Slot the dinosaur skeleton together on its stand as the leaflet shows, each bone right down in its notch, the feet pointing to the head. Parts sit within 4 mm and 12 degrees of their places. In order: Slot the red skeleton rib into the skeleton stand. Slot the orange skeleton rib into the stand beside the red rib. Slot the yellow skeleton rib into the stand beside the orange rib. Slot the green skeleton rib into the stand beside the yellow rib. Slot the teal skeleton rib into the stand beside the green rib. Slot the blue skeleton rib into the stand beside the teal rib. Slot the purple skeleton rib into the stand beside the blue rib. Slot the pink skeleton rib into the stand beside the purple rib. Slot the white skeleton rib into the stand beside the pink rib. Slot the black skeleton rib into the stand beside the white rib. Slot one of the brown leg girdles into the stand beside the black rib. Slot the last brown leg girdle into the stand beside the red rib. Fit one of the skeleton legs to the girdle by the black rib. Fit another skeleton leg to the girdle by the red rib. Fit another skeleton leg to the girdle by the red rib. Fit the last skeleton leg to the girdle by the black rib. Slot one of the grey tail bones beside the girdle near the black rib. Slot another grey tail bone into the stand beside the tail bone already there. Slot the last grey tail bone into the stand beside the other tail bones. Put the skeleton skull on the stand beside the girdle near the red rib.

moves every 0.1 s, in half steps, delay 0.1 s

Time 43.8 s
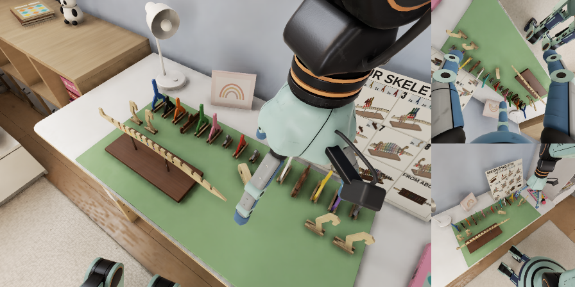C551 R524571292500600500404500529142t500418647i571541647m429541647e447476269

hold
B500497500
B500490500
B499482500
B499478500
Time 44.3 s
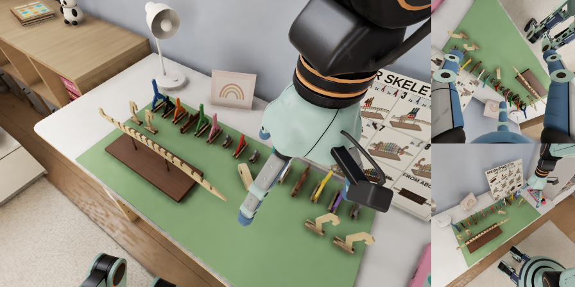C551 R526571292500600500404500529142t500418647i571541647m429541647e449476269

B499478500
B500485500
B500494500
hold
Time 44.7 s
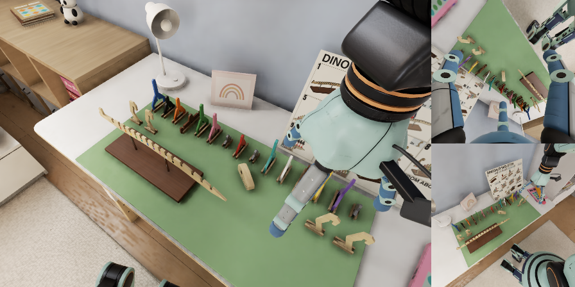C551 R535572289500600500404500529142t500418647i571541647m429541647e457476266

hold
hold
hold
hold
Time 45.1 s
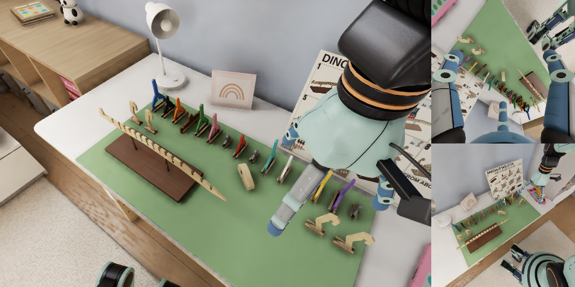C551 R534571289500600500404500529142t500418647i571541647m429541647e457476266

R499500502t500501500i499500500m501500500
R497502518500502500500t500512500i490494500m510494500
R494506535500504500500
R491528556500508500500t500510499i491495499m509495499
R490550573500510500500t500507499i491495499m509495499
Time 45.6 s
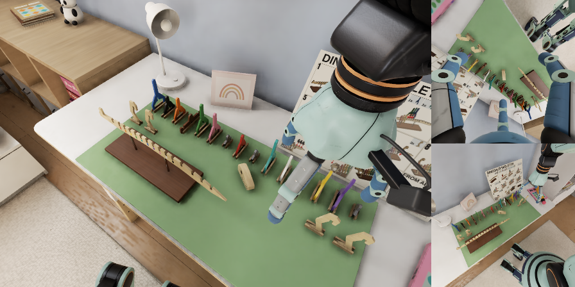C551 R533572293500600500405500531127t500428647i562536647m438536647e457477267

R490558580500510500500t500506500i490495500m510495500
R489558582502510501500t500505500i490494500m510494500
R487556580503510500500t500506500i489494500m511494500
R486556582501510498500t500507500i490494500m510494500
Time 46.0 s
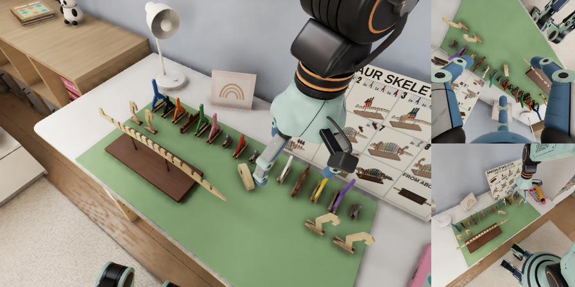C551 R531584309499600499408500538105t500436647i551530647m449530647e463481274

R484560585501510498500t500508500i490494500m510494500
R483560582503510500500t500509500i490494500m510494500
R484560581502512501500t500509500i490494500m510494500
R487560580502512501500t500509500i490494500m510494500
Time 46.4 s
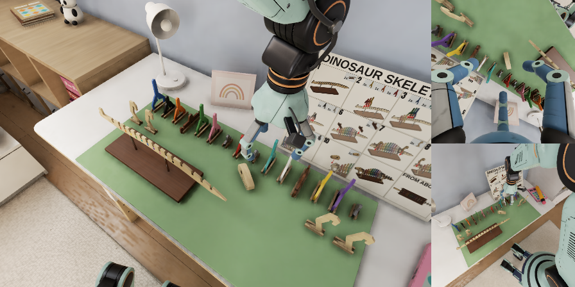C551 R528597328500600499411500545080t500446646i539522647m461523647e469488284

R488564583503510500500t500512500i490494500m510494500
R486564582501510498500t500512500i489494500m511494500
R487564580501510498500t500512500i489494500m511494500
R490564577503510500500t500512500i495497500m505497500
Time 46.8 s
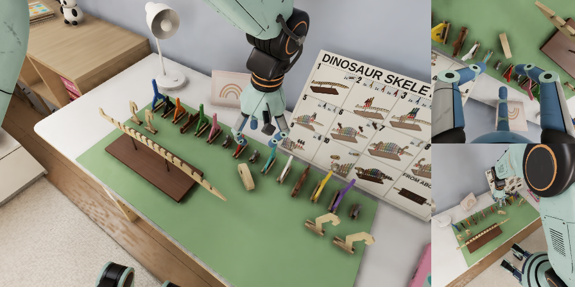C551 R525611346500600499415500552051t500460647i527515647m473515647e474499296

R490556563503508500500t500512500i496497500m504497500
R492546544503506500500t500503500i498499499m502499499
R496532525t500502499i493496498m507496498
R501516508500502500500t500505500i499500500m501500500
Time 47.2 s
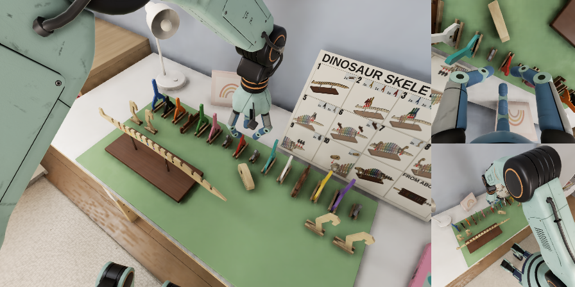C551 R522623360500600500418500558033t500473647i520511647m480511647e477510306

R500506503t500504499i498499499m502499499
Rt500506498i494497497m506497497
Rt500501500i500499500m500499500
Rt500502499i497498499m503498499
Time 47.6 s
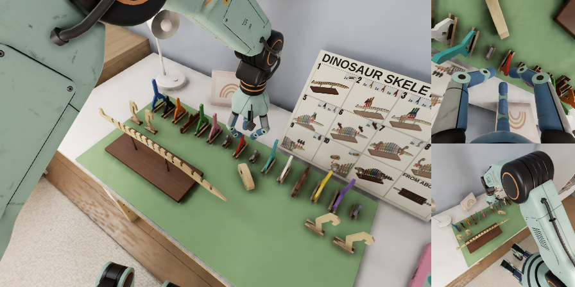C551 R522625361500600500419500558023t500477645i516509645m484509645e477512307

Rt500505499i495497498m505497498
Rt500500501i504503502m496503502
hold
hold
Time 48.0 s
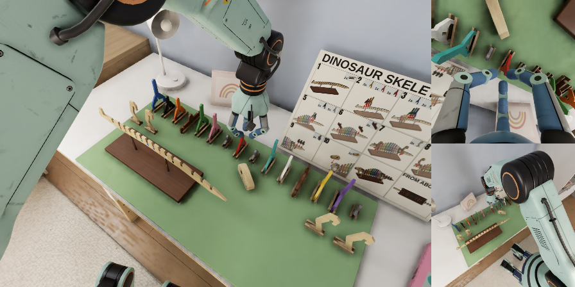C551 R522625361500600500419500558020t500480645i515509645m485509645e477512307

R500514500
R498526499
R498528499
R498524499
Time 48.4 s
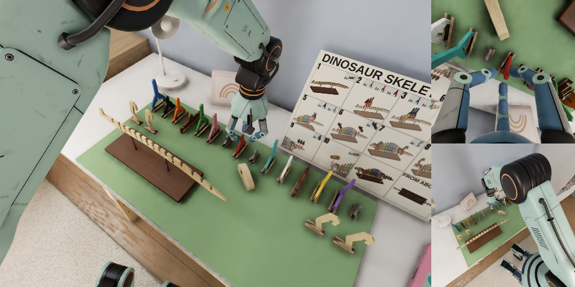C551 R522629361500600500419500558027t500478646i519511647m481511647e478514308

R498514499
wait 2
Rt500499500i498498500m502498500
hold
Ri498498500m502498500
Ri497499500m503499500
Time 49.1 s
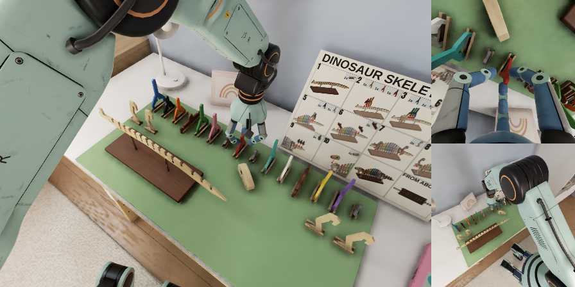C551 R522631361500600500419500558025t500478646i517510647m483510647e478515308

Ri497499500m503499500
Ri497499500m503499500
Ri497498500m503498500
hold
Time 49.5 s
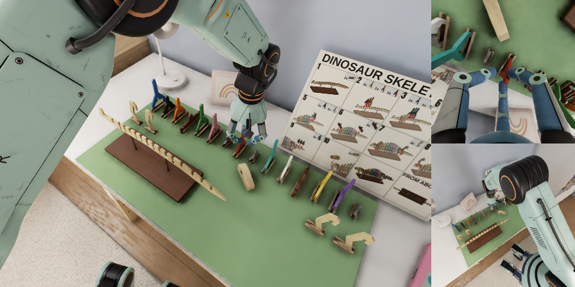C551 R522631361500600500419500558021t500477646i514508647m486508647e478515308

Ri497498500m503498500
hold
Ri497499500m503499500
Ri496499500m504500500
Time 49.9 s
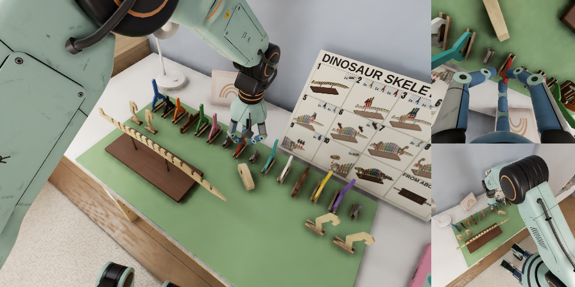C551 R522631361500600500419500558019t500477646i513507647m487507648e478515308

R500500500
R503488500
R501474498m505499498
R496454499
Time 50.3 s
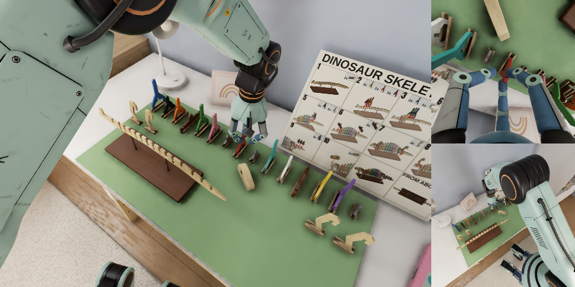C551 R522630361500600500419500558018t500477646i513507648m487507649e478514308

R487438500
R460434500
R432440501
R412452504
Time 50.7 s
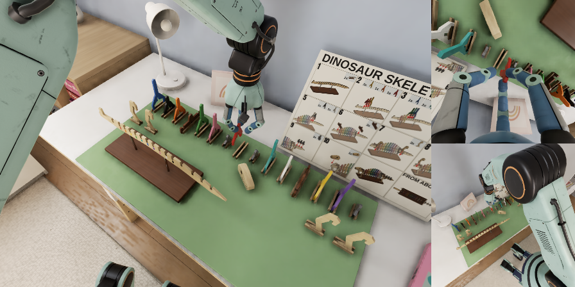C551 R518618361500600500419500558018t500477646i513506649m487507648e473506305

R404462505
R401472506
R401476506
R402476504
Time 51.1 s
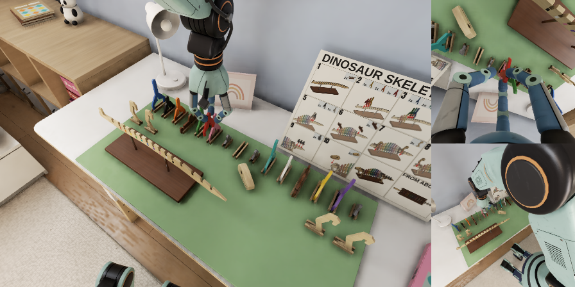C551 R495609362501600500419500558018t500477646i513506649m487507648e462496301

R402478504
R400476503
R400476503
R399476502502500501500
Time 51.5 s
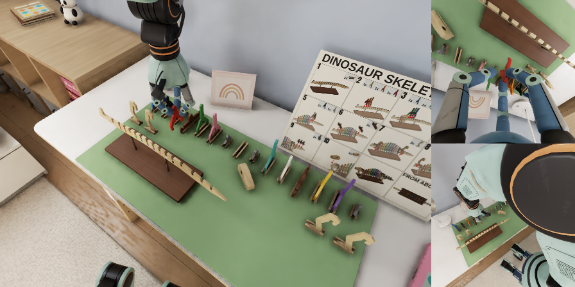C551 R473603363501600500419501558018t500477646i513506649m487507648e452490297

R402478501
R403478502
R405482504
R409496504
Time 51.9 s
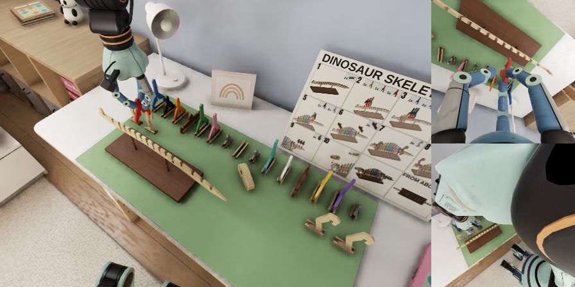C551 R451599363501600501419500558018t500477646i513506649m487507648e443485293

R416510505
R449532504
R480546503
R494540501
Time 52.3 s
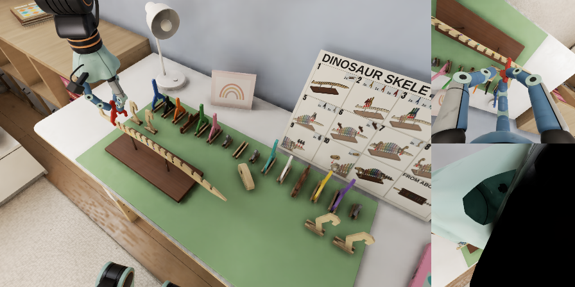C551 R437603364501600500419500558018t500477646i513506649m487507648e438486295

R498522499
R500510500
hold
hold
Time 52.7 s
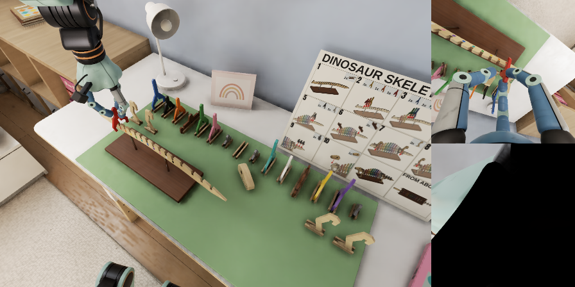C551 R436608364500600500419500558018t500477646i513506649m487507648e438488298

hold
hold
R497500500496500499500
R496502502490502500500
R496502505
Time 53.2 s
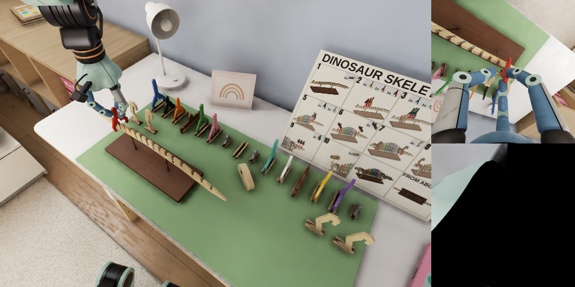C551 R436607364500600498419501558018t500477646i513506649m487507648e438488298

R498504503496500499500
R499510502
R499518502
R500522500
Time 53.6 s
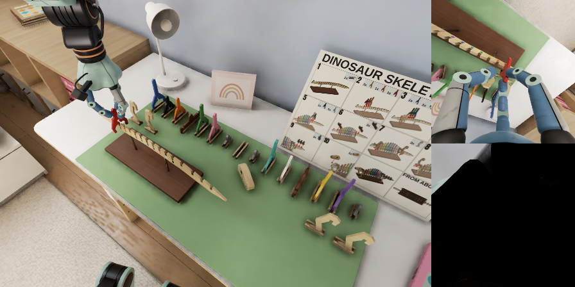C551 R436609364501600495419503559018t500477646i513506649m487507648e437490301

R500520500
R500518500
R500518500
R500514500
